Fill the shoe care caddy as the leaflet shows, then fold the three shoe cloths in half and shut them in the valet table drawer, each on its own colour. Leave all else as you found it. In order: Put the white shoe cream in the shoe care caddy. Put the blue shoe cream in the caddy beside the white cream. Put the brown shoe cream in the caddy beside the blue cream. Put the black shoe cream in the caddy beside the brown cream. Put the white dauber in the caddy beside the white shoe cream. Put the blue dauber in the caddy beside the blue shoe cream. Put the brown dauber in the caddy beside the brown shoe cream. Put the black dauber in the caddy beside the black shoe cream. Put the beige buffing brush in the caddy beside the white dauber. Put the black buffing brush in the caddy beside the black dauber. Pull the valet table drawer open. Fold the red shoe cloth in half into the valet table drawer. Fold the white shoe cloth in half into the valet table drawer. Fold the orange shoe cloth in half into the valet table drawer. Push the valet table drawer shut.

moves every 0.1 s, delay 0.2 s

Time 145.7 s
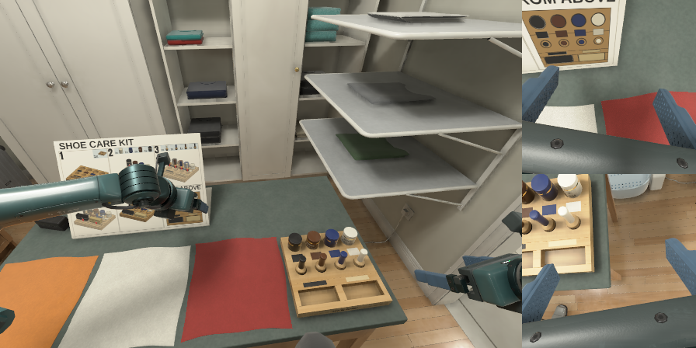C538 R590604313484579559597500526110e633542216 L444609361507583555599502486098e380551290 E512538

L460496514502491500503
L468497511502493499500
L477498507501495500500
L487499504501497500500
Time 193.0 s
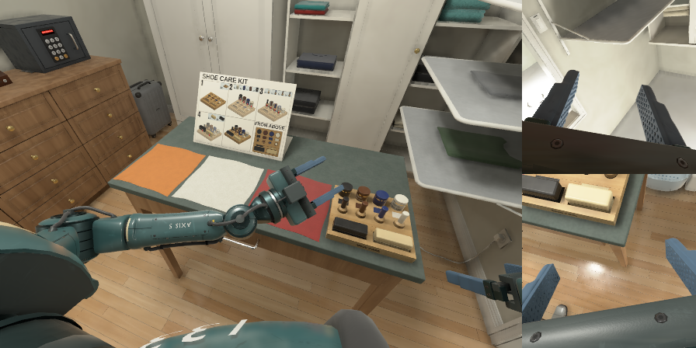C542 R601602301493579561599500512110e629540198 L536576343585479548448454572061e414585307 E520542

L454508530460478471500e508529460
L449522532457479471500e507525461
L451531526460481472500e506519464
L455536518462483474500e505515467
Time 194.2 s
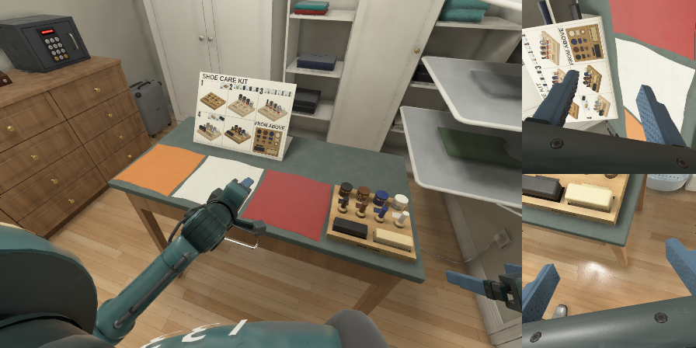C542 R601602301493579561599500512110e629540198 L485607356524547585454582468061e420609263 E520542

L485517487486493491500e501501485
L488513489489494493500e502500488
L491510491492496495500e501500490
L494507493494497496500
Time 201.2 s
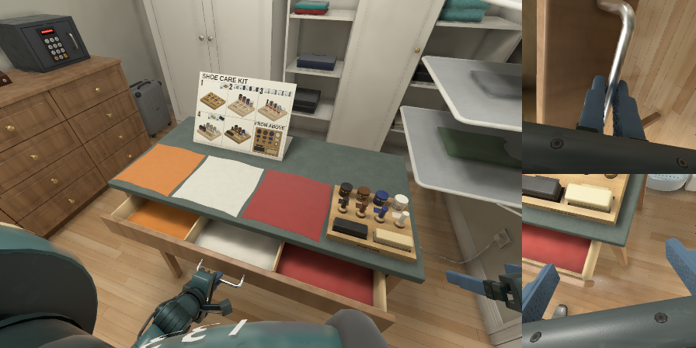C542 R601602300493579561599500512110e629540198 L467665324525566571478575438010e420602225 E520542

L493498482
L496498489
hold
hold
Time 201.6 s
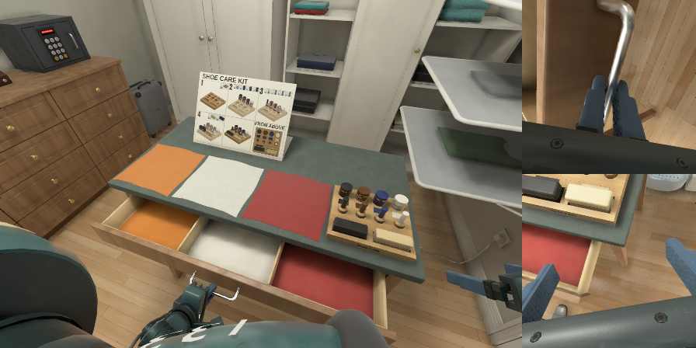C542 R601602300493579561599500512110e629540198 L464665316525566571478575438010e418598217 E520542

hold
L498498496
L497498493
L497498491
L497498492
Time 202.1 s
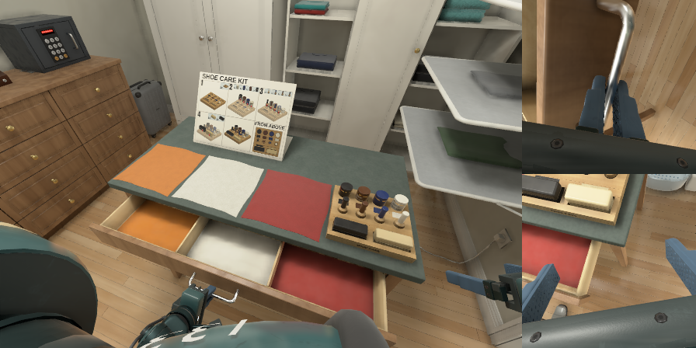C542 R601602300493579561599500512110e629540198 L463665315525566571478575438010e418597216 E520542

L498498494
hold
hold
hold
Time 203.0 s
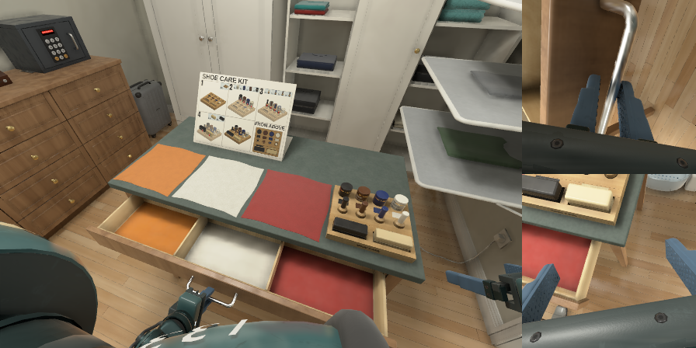C542 R601602301493579561599500512110e629540199 L462665313525566571478575438024e418595214 E520542

L500501500
hold
hold
L498495494
L496489489
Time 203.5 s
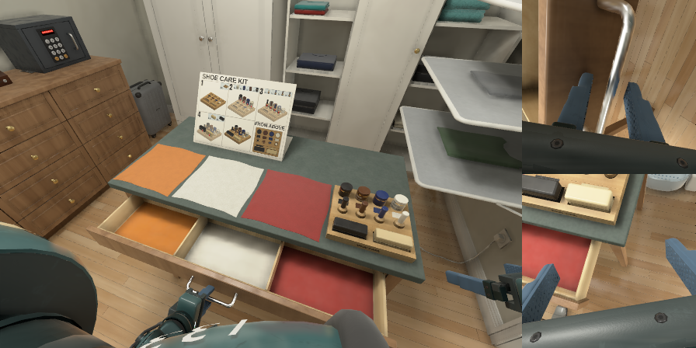C542 R601602301493579561599500512110e629540198 L462665313525566571477575438034e418595214 E520542

L495485485
L495481485499500500500
L499478490495500501500e488488495
L503476496490501502500e484495506
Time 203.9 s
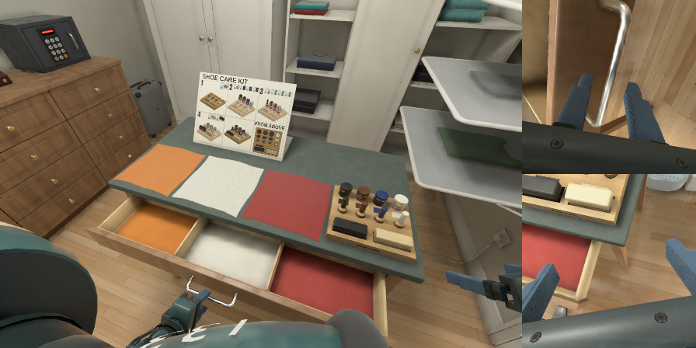C542 R601602301493579561599500512110e629540199 L461660308525566571477575438034e416591210 E520542

L506473499486501503500e483502516
L508469501484501504500e485509524
L510469502484501504500e493518530
L513471505484501504505e504528537
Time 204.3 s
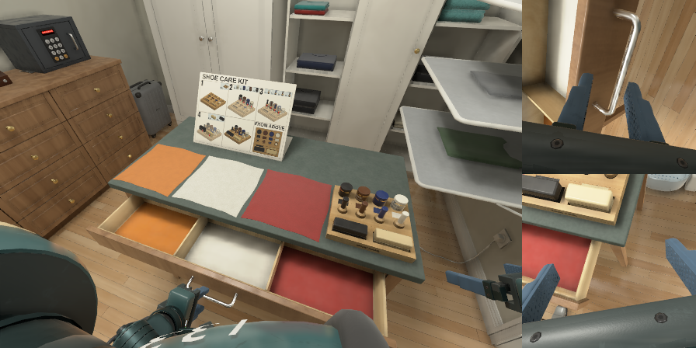C542 R601602301493579561599500512110e629540198 L462649306523578559474563427034e410589211 E520542

L518473511485501503500e517536548
L523474518486501503500e529539558
L529478523487501503500e539536564
L532482527489501502500e546529565
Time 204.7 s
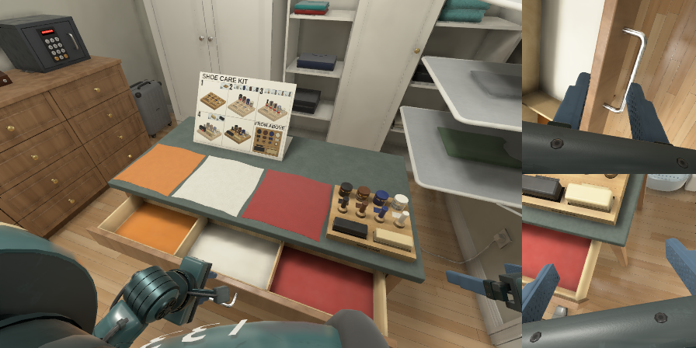C542 R601602301493579561599500512110e629540199 L468636309519590539470543415039e411599227 E520542

L534484527490500502500
L534485527490500502503
L534486527490500502500e540501558
L534487528491501502500e514488571
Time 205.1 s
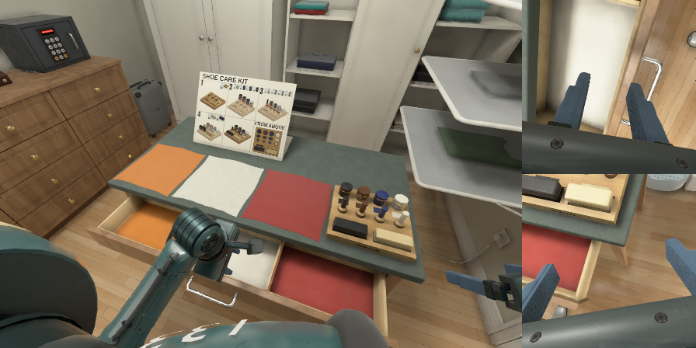C542 R601602301493579561599500512110e629540198 L482628320516596524468528409039e429612254 E520542

L533487528491501502500e497476579
L529488528491500502504e501471571
L528488526491499502500e512472555
L526488523492499501500e519475540
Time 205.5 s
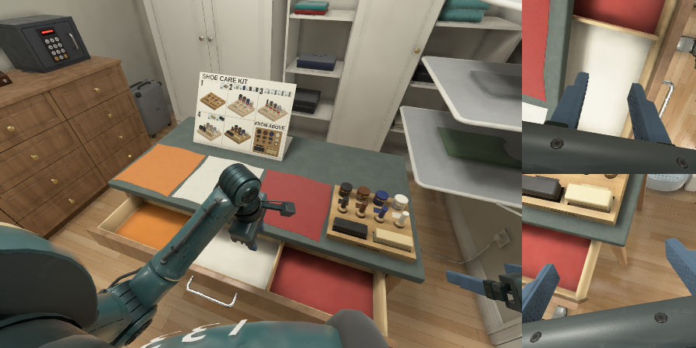C542 R601602301493579561599500512110e629540198 L497622332512599509466513407045e438608285 E520542

L522490517494500500500e518481526
L515494512496500500500e513487517
L508497506
hold
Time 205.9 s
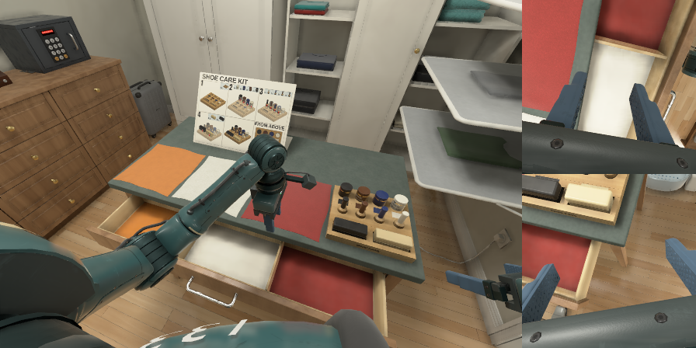C542 R601602301493579561599500512110e629540198 L507618341510600498467502406046e445597304 E520542

hold
hold
hold
B502504500
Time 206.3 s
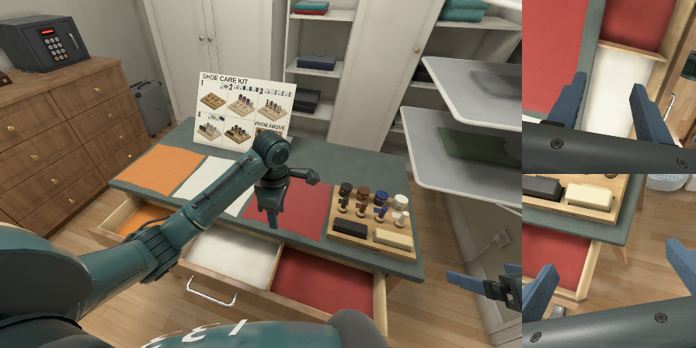C542 R601602301493579561599500512110e629540199 L508617342510599498467501406046e447595306 E520542

B504512500
B507520501
B509525501
B510529501
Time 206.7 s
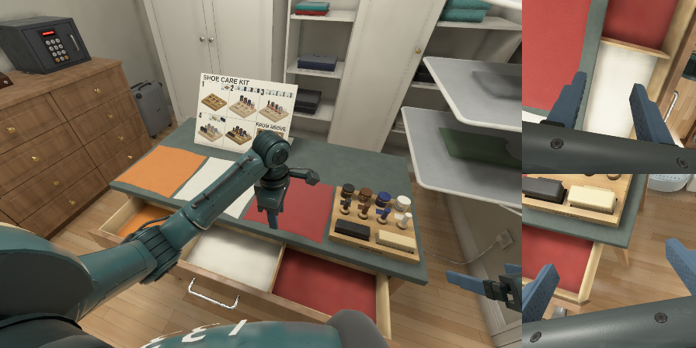C542 R601602301493579561599500512110e630540198 L508617342510600498467501406046e447595305 E520542

B510531501
B510531501
B509528501
B508523501
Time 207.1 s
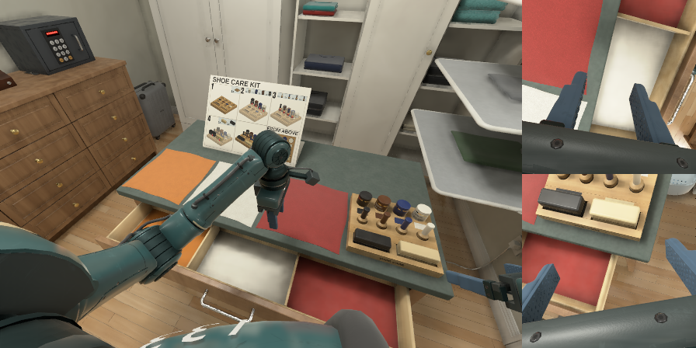C542 R601602301493579561599500512110e631540197 L508617342510599498467501406046e448595305 E520542

B505516501
B502508500
hold
hold
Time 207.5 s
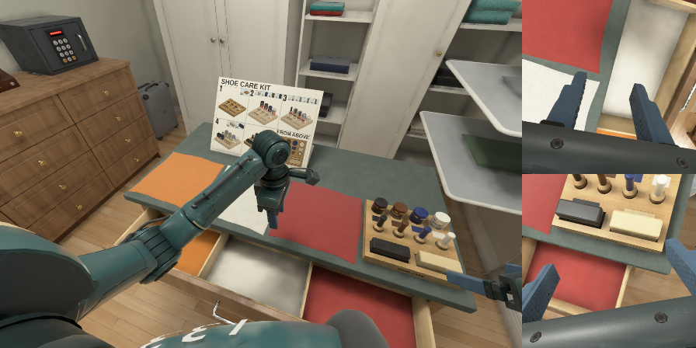C542 R601602300493579561599500512110e630540198 L508617342510599498467501406046e448595305 E520542

hold
hold
hold
E490501
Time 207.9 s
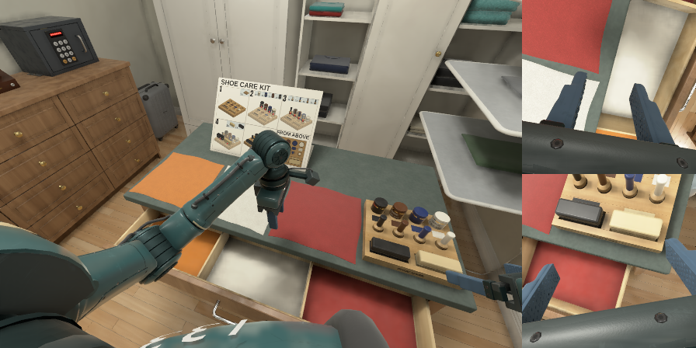C542 R601602301493579561599500512110e629540198 L508617342510599498467501406046e447595306 E520542

E466505
E439509
E425511
E434510
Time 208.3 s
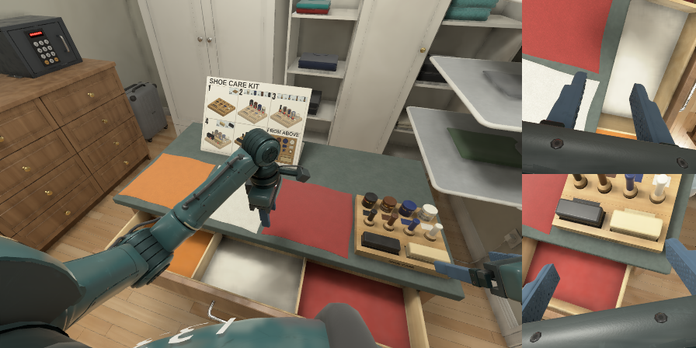C542 R595602308488579560598500520110e631540209 L500617343510599499475501403046e441595302 E516543

hold
hold
hold
hold
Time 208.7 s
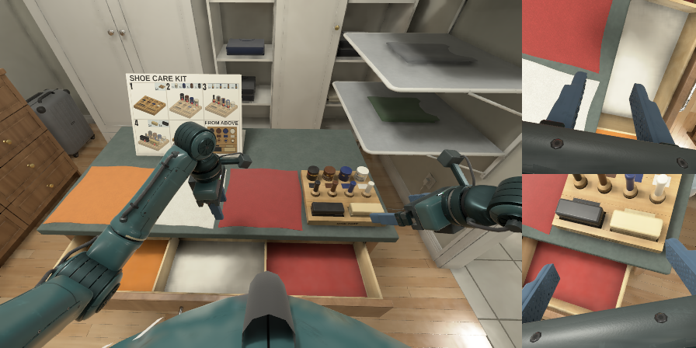C545 R572601331473579555590500544110e633539244 L471616340510599501500501400046e425594285 E501545

hold
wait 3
R498500500500500501500
R495500500499501503500
R491500499498502506500
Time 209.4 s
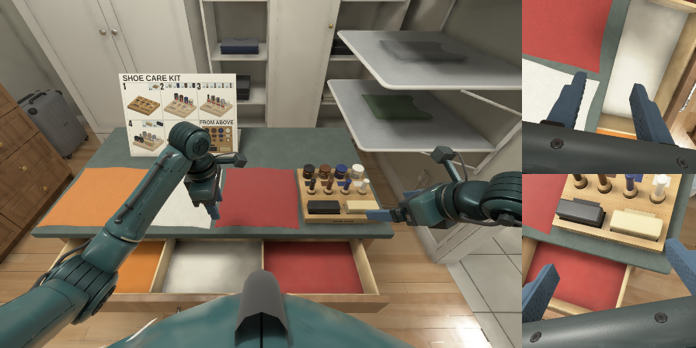C545 R571601332472579555589500545110e633539246 L470616340510599501501501400046e425594284 E500545

R487499499497502509500
R483497499496503512500
R480496500495504515500
R476495500494505518500
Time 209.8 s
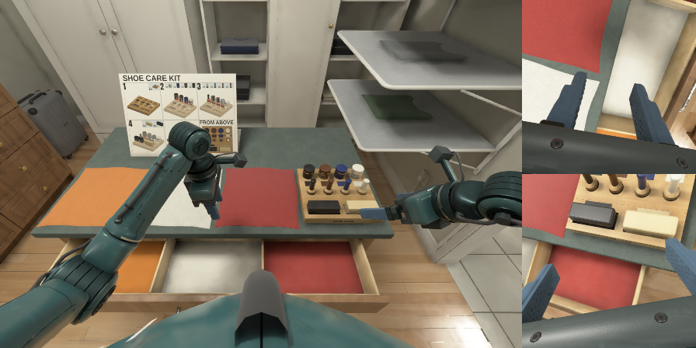C545 R566601332466577553590511542110e632540247 L470616340510599501501501400046e425594285 E500545

R474493500493506520500
R472490500491507522500
R471487502490508524500
R470484504489509526500
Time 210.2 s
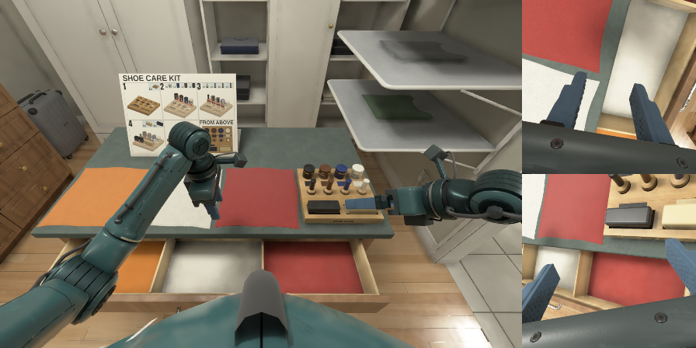C545 R556598332449571549586540532110e632542249 L470616340510599501501501400046e425594284 E500545

R471481506488510528500e498504510
R472478508486511529500e497504511
R475476511485513530500e497505511
R477476513483514531500e496507512
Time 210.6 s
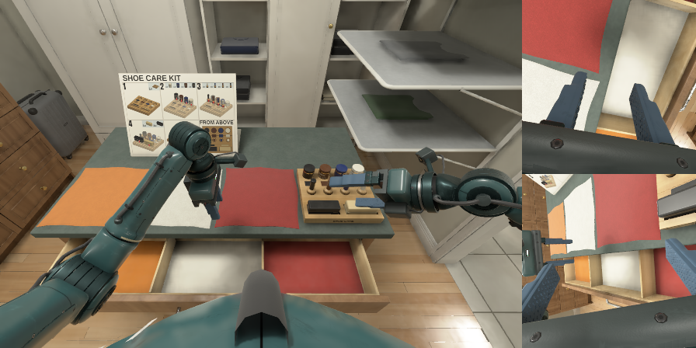C545 R543591334430554547565575510110e631545253 L470616340510599501501501400046e425594285 E500545

R481475517482515532500e496508512
R486476520480516532500e495507513
R490477524478517533500e494507514
R494481526477518533500
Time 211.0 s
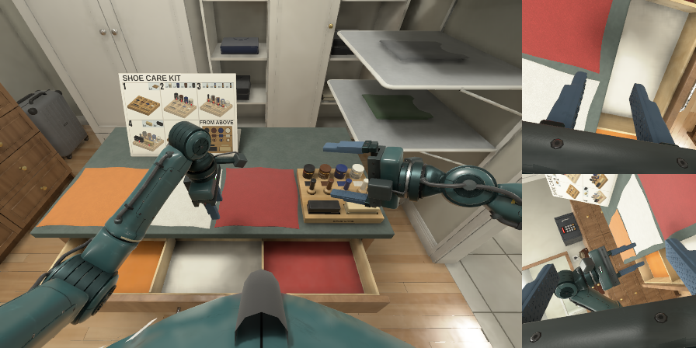C545 R533580340421532552522595476110e629547259 L470616340510599501501501400046e425594285 E500545

R498487528475519532500
R501493528473519531500
R504498528472520530500e493506514
R506506527471520529500
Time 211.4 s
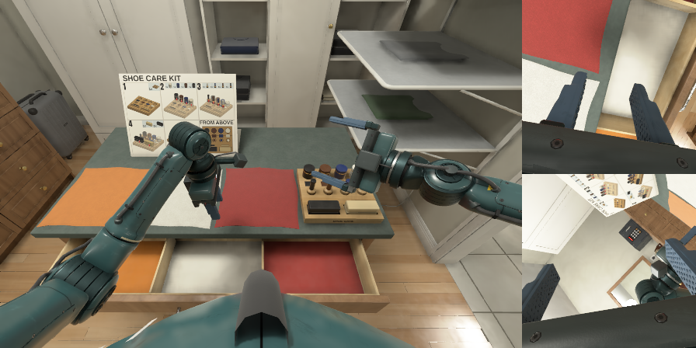C545 R531573352426515565467576445110e626551265 L470616340510599502501501400046e425594284 E500545

R508514525470521527500
R508519523469521526500
R508524520468522525500e490507515
R508529517467523525500
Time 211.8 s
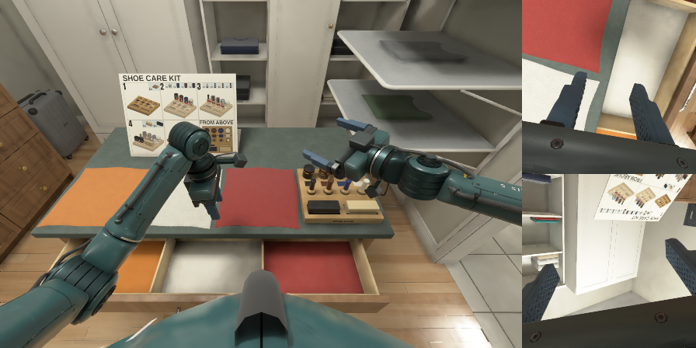C545 R533577363442519579425524439110e623553271 L470616340510599501501501400046e425594284 E500545

R508533514466524524500
R507533512466526523500
R505533508466528522500
R503532503466530521500e483502521
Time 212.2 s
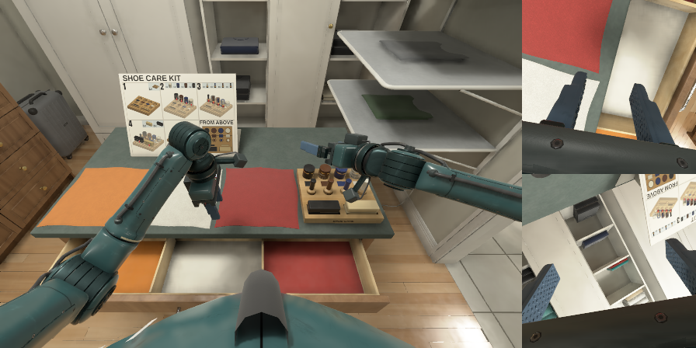C545 R537589371460542581410467472110e618556278 L470616340510599502501501400046e425594285 E500545

R501529498466530519500e482499522
R499525494467530517500e481499522
R496521489469530514500e480499520
R494516485470529511500e479499520
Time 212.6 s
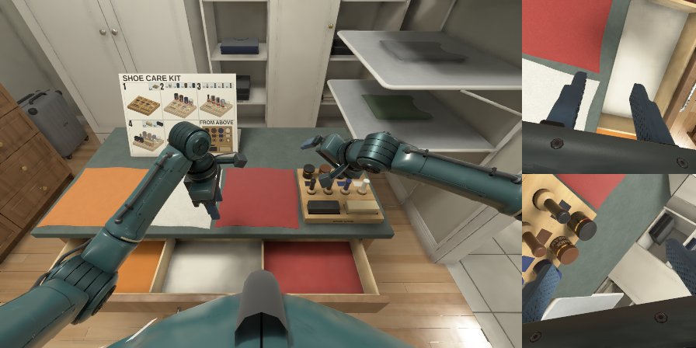C545 R538603372476571566426443535110e611557287 L470616340510599502501501400046e425594284 E500545

R492510483472527509500e480498518
R490507481474525507500e481498516
R489502480477523505500e482497514
R490500480479519503500e484497512
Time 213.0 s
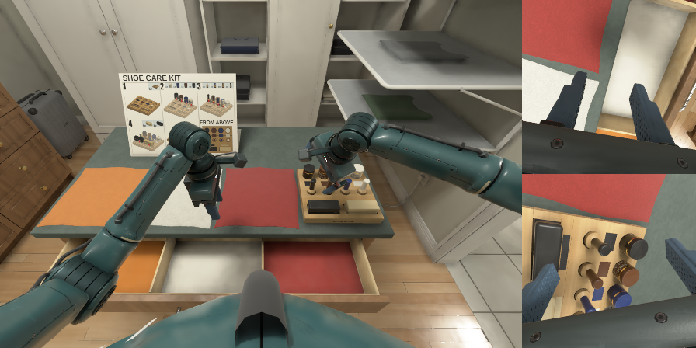C545 R535609365485592537462460583110e602557295 L470616340510599501501501400046e425594284 E500545

R491498483482516501500e486497511
R491497485485513500500e488498509
R493496487488510500500e490498506
R494495490491507500500e493497504
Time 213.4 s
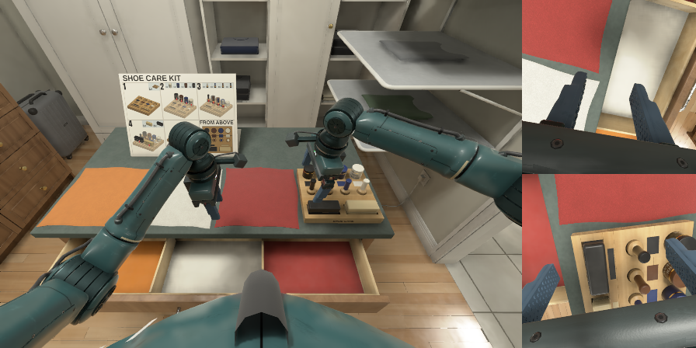C545 R531609357489599512489487599110e595555301 L470616340510599501501501400046e425594284 E500545

R496498493494505500500
R498499496496503500500
hold
hold
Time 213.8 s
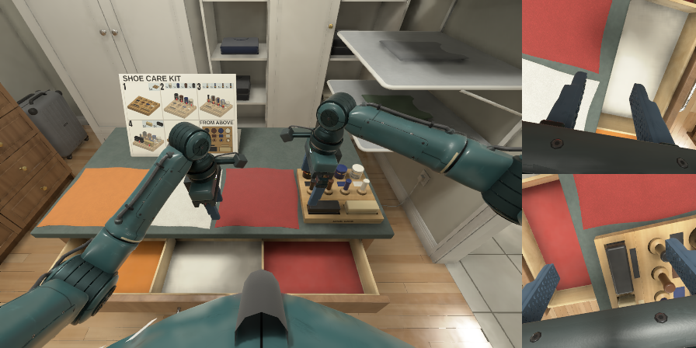C545 R529608353490599501499499600110e592555303 L470616340510599501501501400046e425594284 E500545

R500500500
hold
R500501501500500500493 L500500501
R499503505 L500503509e497494506
R497507509500500500484 L501505518e494487513
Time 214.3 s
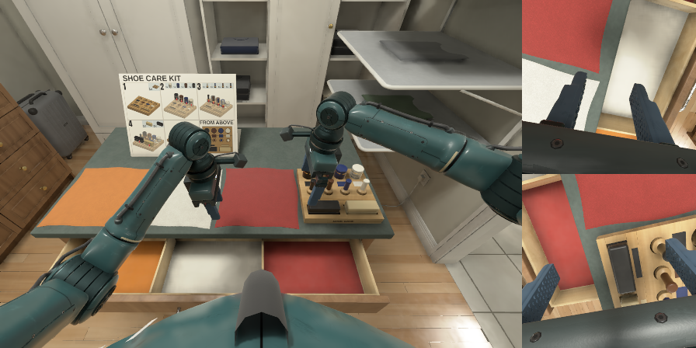C545 R529608353489599500500500600109e591555303 L470616340510599501501501400046e425594284 E500545

R494512515 L501508529e494480520
R492516520501500500478 L501510539500500500503e503478523
R491518523 L500511545
R492518524500499500476 L501512546500501499496
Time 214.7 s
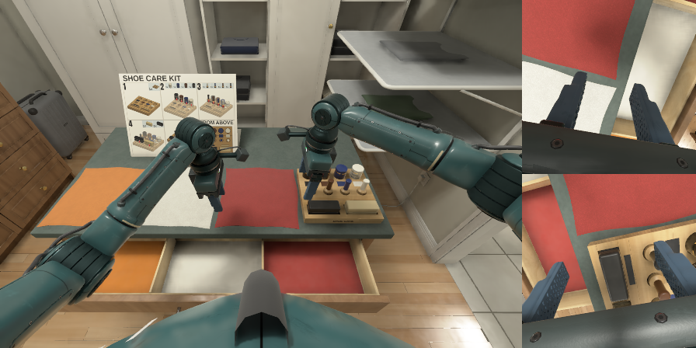C545 R527611358489599500500500600084e588556305 L470619350510600501501501400046e423589290 E500545

R492518524 L501513543
R491519523501500499481 L500516537
R492520519 L500523526
R493521515 L501528514
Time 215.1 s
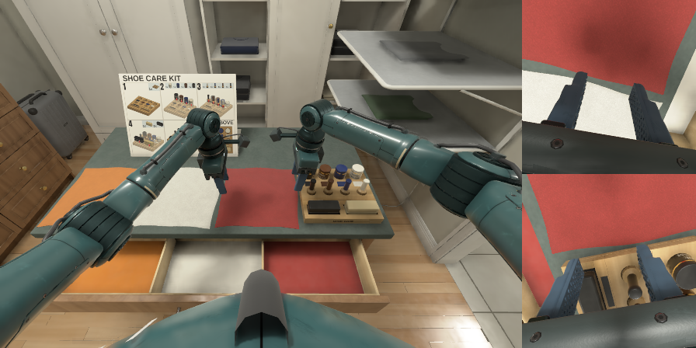C545 R523620368489599499499500600051e576558308 L470625369511599500500500400045e431579300 E500545

R495525510 L502526506
R497528505 L502520502
R499525502 L500511500
R500518501
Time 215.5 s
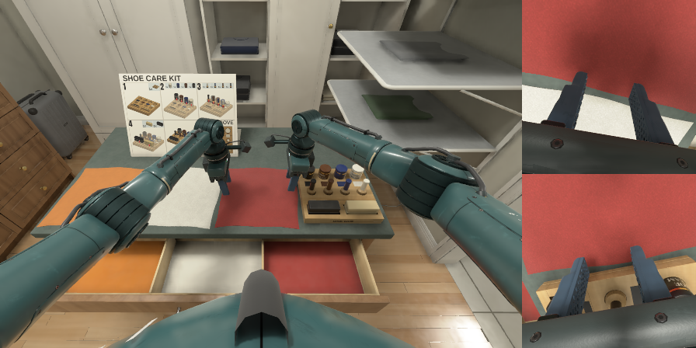C545 R521630374490600500499500600044e564561310 L470636374511599501500500400045e439574304 E500545

R501510500
hold
hold
hold
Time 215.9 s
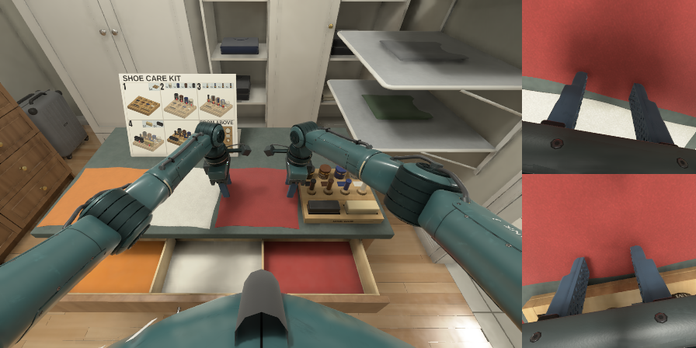C545 R521637374490600500499500600044e560564309 L470637374511599501500501400045e439575303 E500545

hold
hold
L501501499
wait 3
R500506499 L501505501
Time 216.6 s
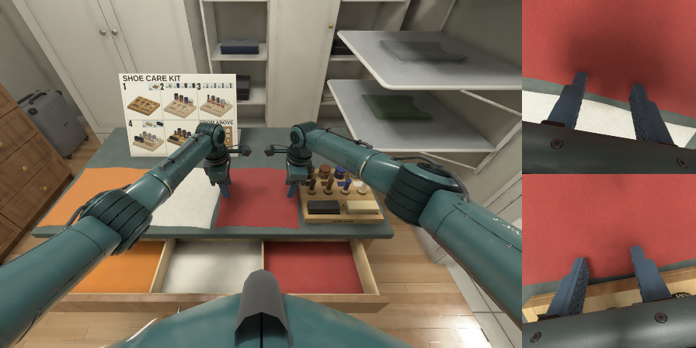C545 R521637374490600501499499600044e560564309 L471638374511599501500501400045e439575303 E500545

R500511497 L501511501
R500512497 L500511501
R500509498 L500508501
R500507499 L500506500
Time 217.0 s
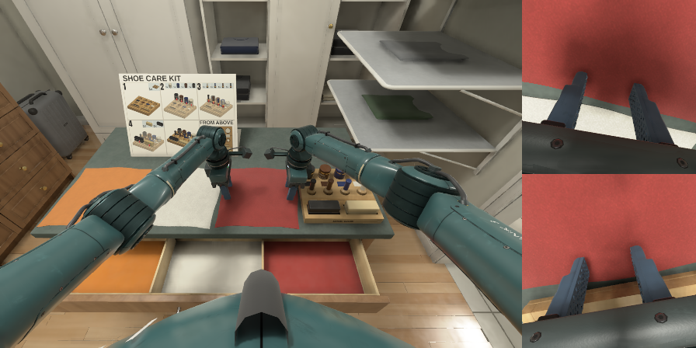C545 R521640373490600500499500600044e560565308 L471641374511599501500501400045e441575303 E500545

R501505500 L500505500
R500503500
hold
hold
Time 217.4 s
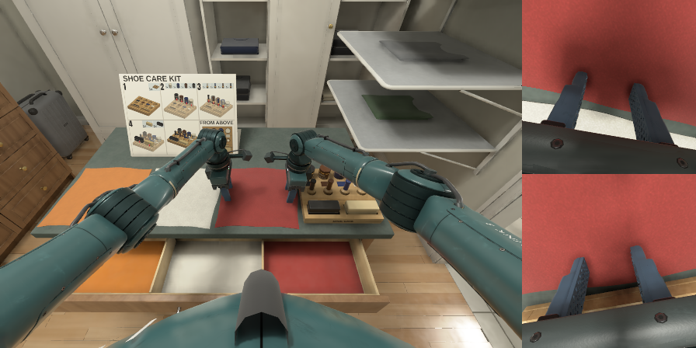C545 R521642373490600501499499600044e559567308 L471642375511599501500501400045e442575304 E500545

R500502500500500500493 L499503500500500500492
hold
hold
hold
R501502501500500500495 L499503500500500500495
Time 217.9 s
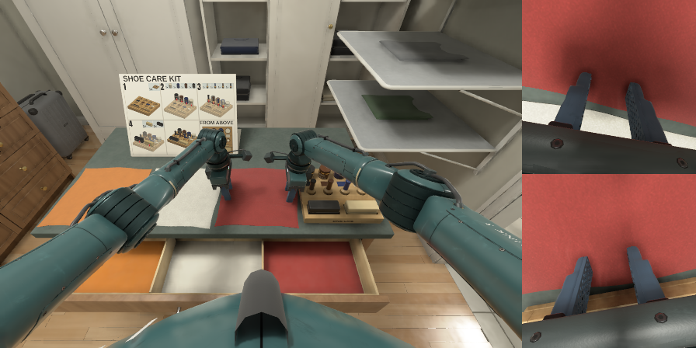C545 R521642373490600500499500600037e559567308 L471642375511599501500501400037e442574304 E500545

hold
hold
hold
R500502501500500500493 L499503500500500500494
hold
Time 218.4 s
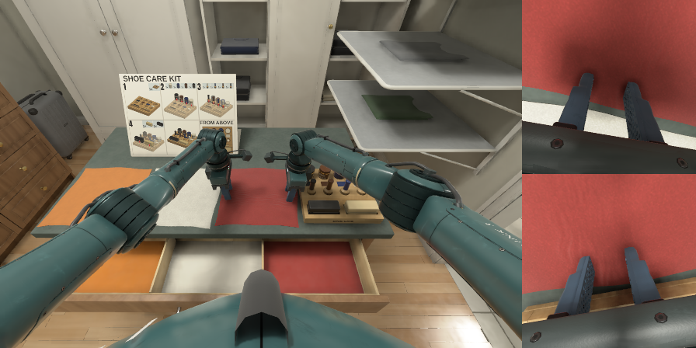C545 R521642373490600500499500600032e559567308 L471642375511599501500501400033e442575304 E500545

hold
hold
R501502500500500500495 L499503500500500500494
hold
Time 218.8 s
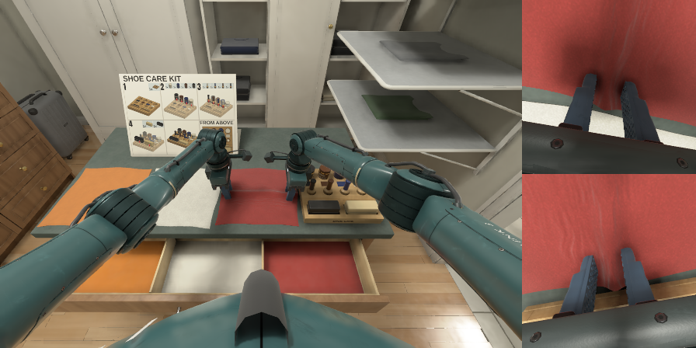C545 R521642373490600500499500600026e558567308 L471642375511599501500501400027e442575304 E500545

hold
hold
R501502501500500500494 L499503500500499500494
hold
